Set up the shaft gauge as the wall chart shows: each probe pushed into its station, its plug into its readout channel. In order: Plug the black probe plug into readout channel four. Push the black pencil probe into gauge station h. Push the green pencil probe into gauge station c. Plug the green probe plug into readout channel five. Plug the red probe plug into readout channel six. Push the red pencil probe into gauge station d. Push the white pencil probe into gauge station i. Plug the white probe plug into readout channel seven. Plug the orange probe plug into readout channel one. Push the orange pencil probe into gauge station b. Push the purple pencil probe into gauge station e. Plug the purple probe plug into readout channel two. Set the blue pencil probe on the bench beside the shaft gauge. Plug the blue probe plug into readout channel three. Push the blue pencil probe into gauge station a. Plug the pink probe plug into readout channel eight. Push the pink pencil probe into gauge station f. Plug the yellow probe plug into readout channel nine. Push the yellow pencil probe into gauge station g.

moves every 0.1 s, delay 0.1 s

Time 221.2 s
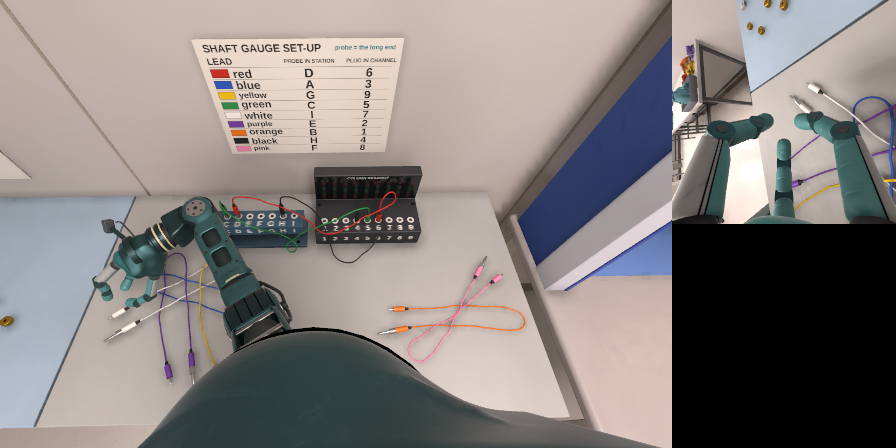C556 R385659310439567458555574539030t500477653i520512653m480512653e467630287

R497502493498501503500
R499501497
R500500499
hold
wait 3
R500500499
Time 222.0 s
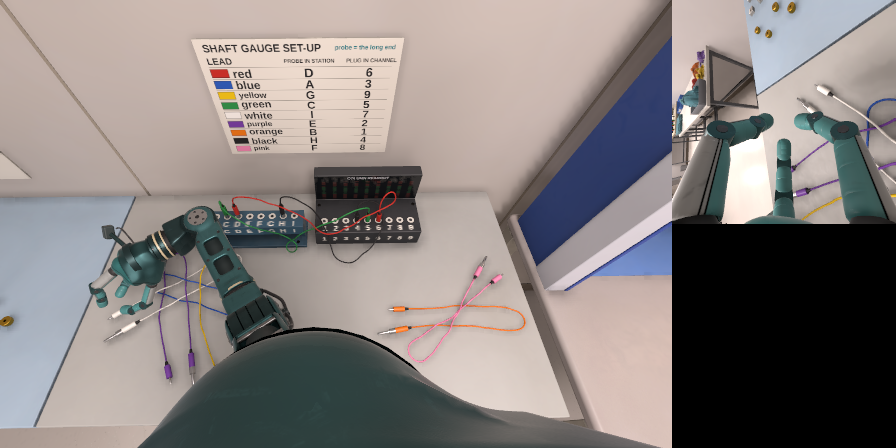C556 R384660308437565457553576537030t500477653i520512653m480512653e467631285

hold
hold
hold
R500502500
R500508500e500508500
R500516500e500517500
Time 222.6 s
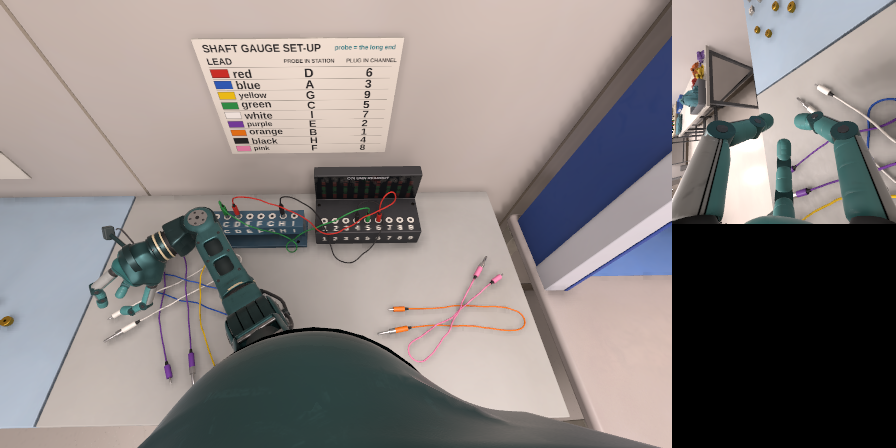C556 R384660308437565457553576537030t500477653i520512653m480512653e467631285

R500523500e500521500
R500525500e500520501
R500523500e500520500
R500521500e500520500
R500520500e500520500
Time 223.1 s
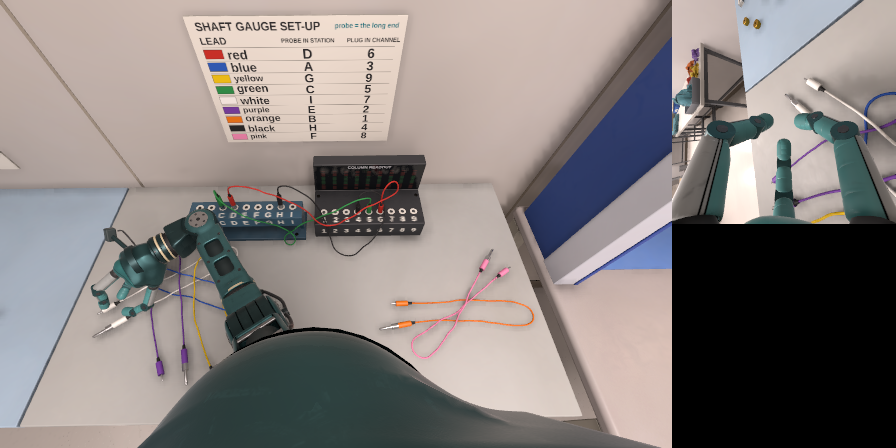C557 R384661308437565457553576537030t500477653i520512653m480512653e467631285

R500518500e500520500
R500513500e500520500
R500506500e500513500
hold
hold
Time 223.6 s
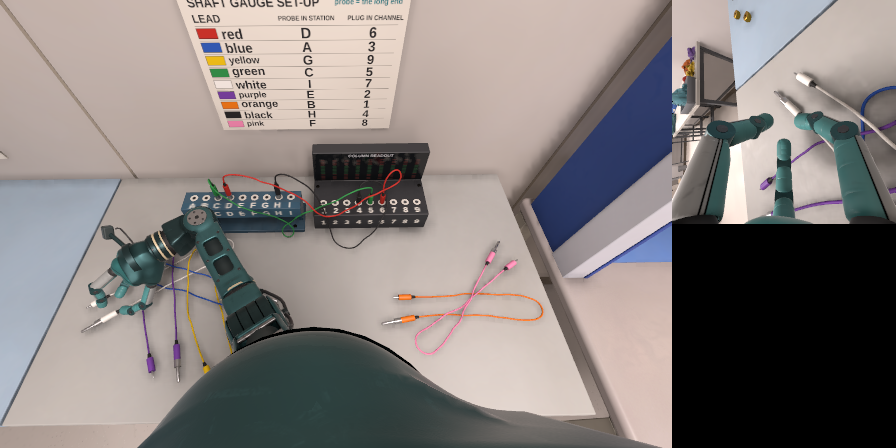C557 R384659308437565457553576537030t500477653i520512653m480512653e467632285

hold
hold
R492507497
R483512494499499500500
R480514493499498500500
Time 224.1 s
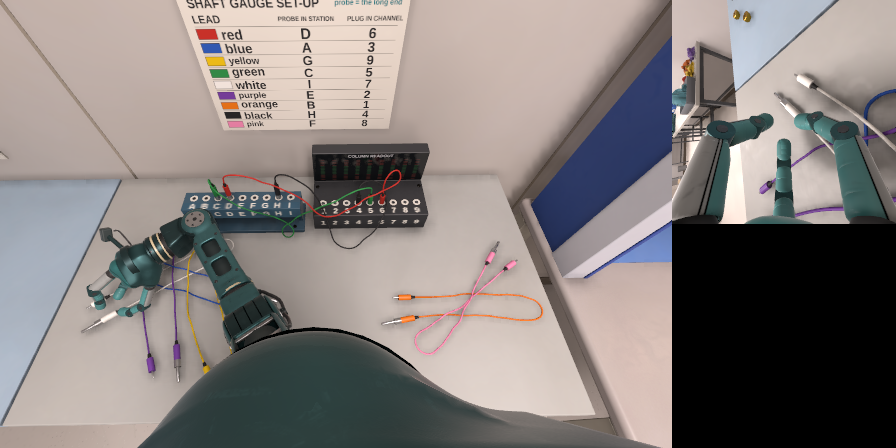C556 R380662306437564456553577537030t500477653i520512653m480512653e465630286

R481514494
R487514495
R493512496
R497511499500500500500
R500509500
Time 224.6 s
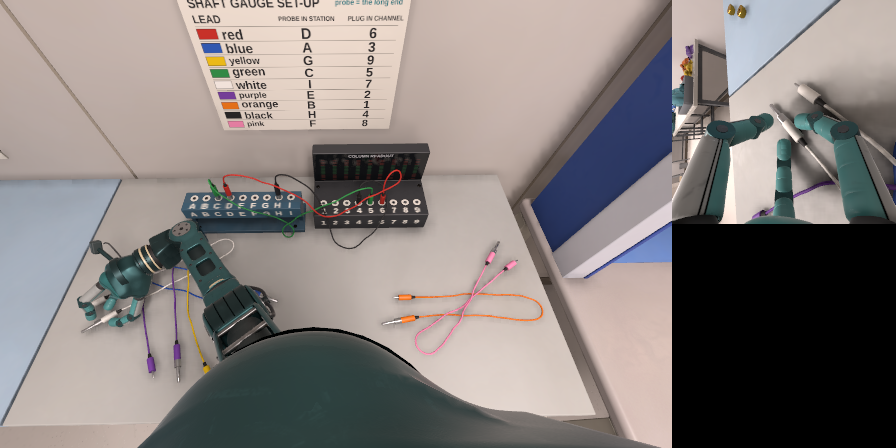C556 R374669304438564455552577537029t500477653i520511652m480512652e459625288

R501505500
hold
R500505500
Ri502501501
Rm498501501
hold
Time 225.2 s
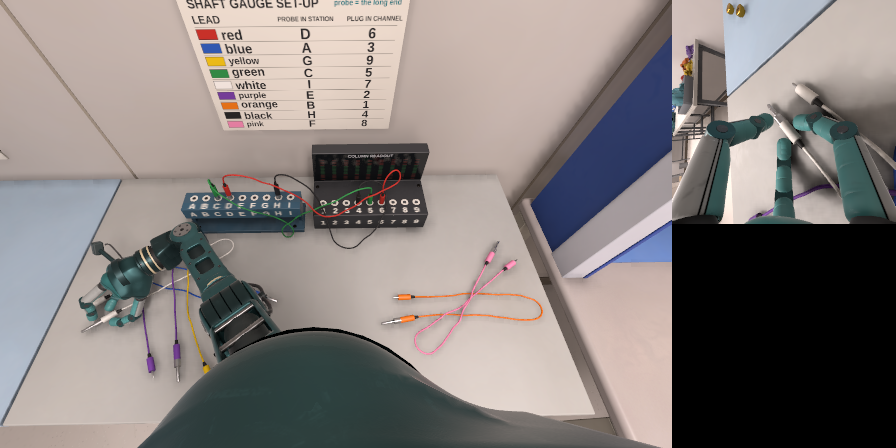C556 R374669304437564455552577537028t500477653i519511652m481511652e458625289

Ri503502501m497502501
hold
Ri504502501
Rm496502502
Rt500504499i500500501m499500501
Rt500510499i494497501m505497501
Rt500512500i491495501m509495501
Rt500501500i498499500m502499500
Rt500504498i495497497m505497497
Rt500507495i490494493m510494493
R501502499t500513493i484491490m516491490
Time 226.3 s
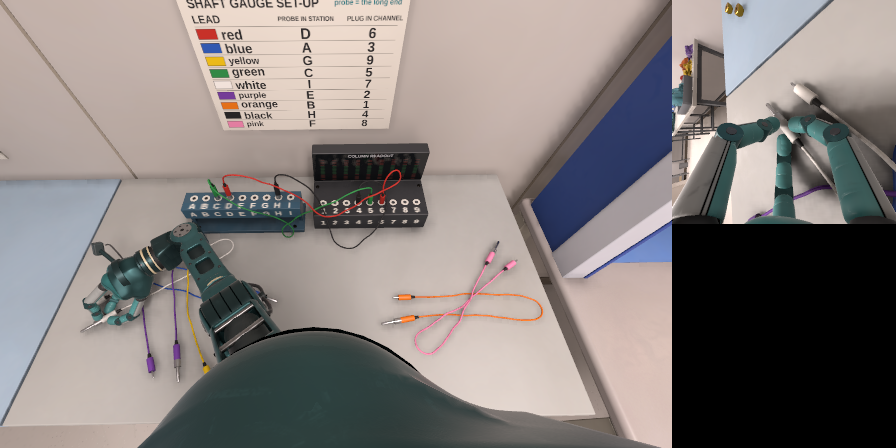C556 R374670304438564455552577537011t500487651i513507651m487507651e459625289

Rm515491491
Rt500505498
Rt500501500
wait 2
R500497500
R500492500i485492491
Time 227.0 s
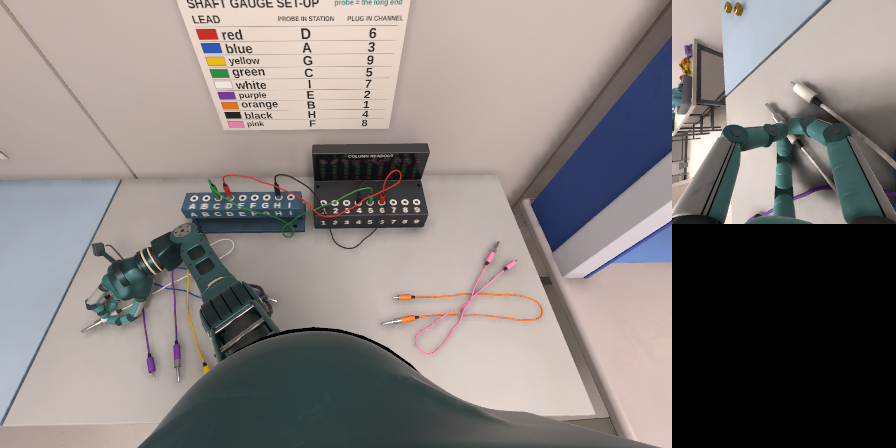C556 R374670304438564455552577537003t500496647i512507651m488507650e459625288

R500487500
R500485500i485492491
R500483500i485492491
R500481500i485492491
R500482500i485492491
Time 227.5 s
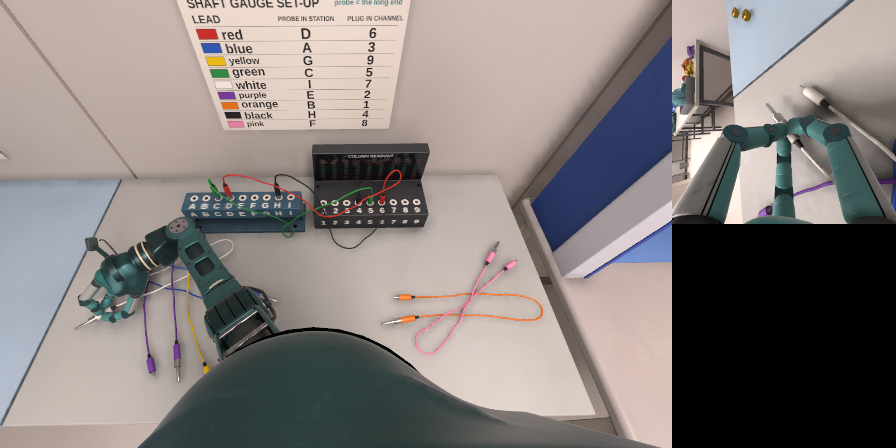C556 R374663304438564455552577537003t500496647i511507651m488507650e461628286

R500485500i485492491
R500490500i485492491m515492491
R500494500i485492491m515492492
Ri485492491m515492492
Ri484492491m515492491
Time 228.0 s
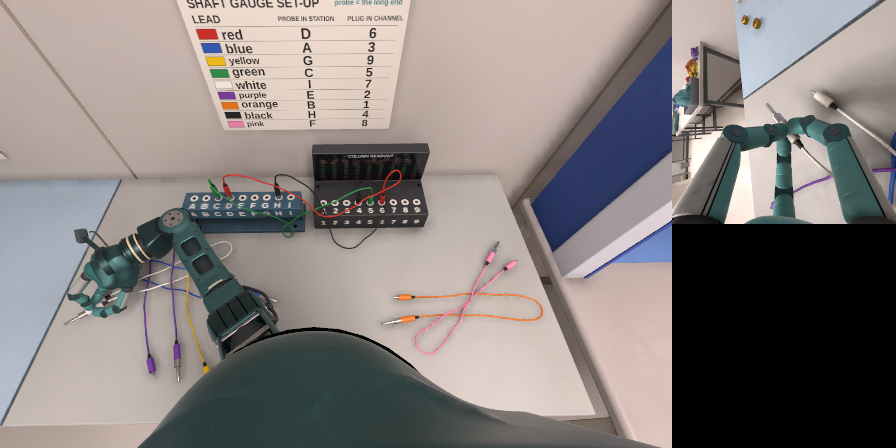C556 R374657304438564455552577537003t500496647i511507651m488507651e461628286

Ri484492491m515492491
Ri484492491m515493491
Ri484492491m515493491
Ri484492491m516493491
R500498500i484492491m516493491
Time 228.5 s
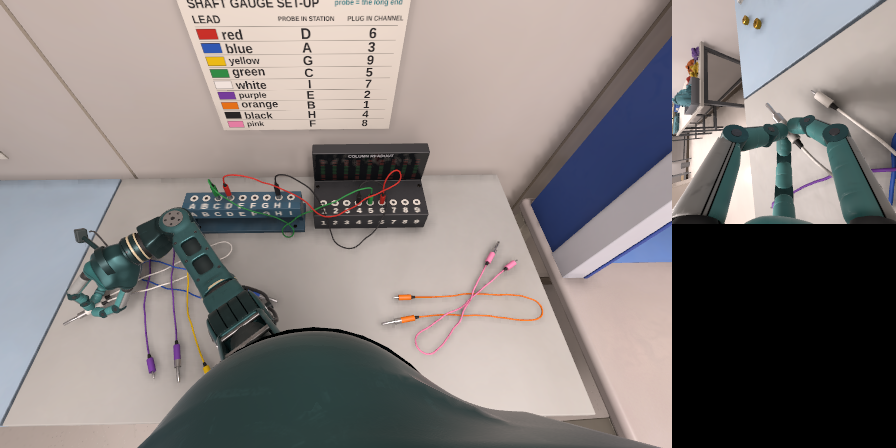C556 R374657304438564455552577537003t500496647i511507651m488507651e461628286

R500492500i484493491m516493491
R500483501i484493491m516493491
R500474502i484493491m516493491
R500467504500500501500i484493491m516493491
R501462507499500503500i484493491m516493491
